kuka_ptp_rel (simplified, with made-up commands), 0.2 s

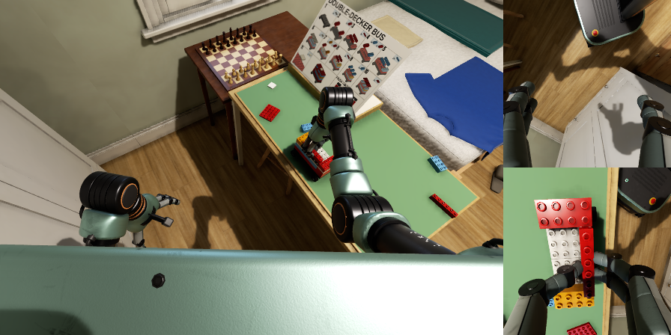R joints 27 -3 70 -2 -99 -123, 549 -208 124, -5 2 -100, -56 83 4, 9, tips 0 -12 145, 12 14 146, -12 14 146. L joints -26 12 141 11 -114 -11, 259 257 196, 0 0 -100, -93 36 0, 126, tips 0 75 145, 12 -74 147, -12 -74 147. Torso joints 835. Base. Camera 117 2 816, 46 1 -89, 2 -100 0

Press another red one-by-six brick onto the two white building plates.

R: PTP_REL {A1 -0.47, A2 0.19, A3 0.01, A4 0.51, A5 0.98, A6 -0.06}
R: GRIP(0.0)
L: PTP_REL {A1 0.06, A2 0.03, A3 -0.07, A4 0.05, A5 -0.01, A6 0.02}
